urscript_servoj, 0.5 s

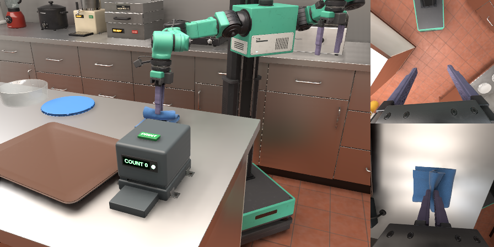R joints -41 84 46 81 79 -89 -60, 352 -624 53, 6 -10 -99, -72 68 -11, 9. L joints 116 17 -87 88 114 -100 74, 451 -4 222, 0 0 -100, 0 100 0, 80. Torso joints 759. Camera 1378 -964 486, -84 36 -41, 39 92 0
servoj([-0.7204, 1.4579, 0.8017, 1.4161, 1.3871, -1.5490, -1.0471]) # right
rq_move(228) # right
servoj([2.0192, 0.2921, -1.5253, 1.5368, 1.9980, -1.7507, 1.2952]) # left
rq_move(0) # left
set_torso([0.759])

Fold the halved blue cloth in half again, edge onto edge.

servoj([-0.7430, 1.4984, 0.7352, 1.3645, 1.4172, -1.4375, -1.0560]) # right
rq_move(161) # right
servoj([2.0185, 0.2906, -1.5256, 1.5342, 1.9985, -1.7517, 1.2943]) # left
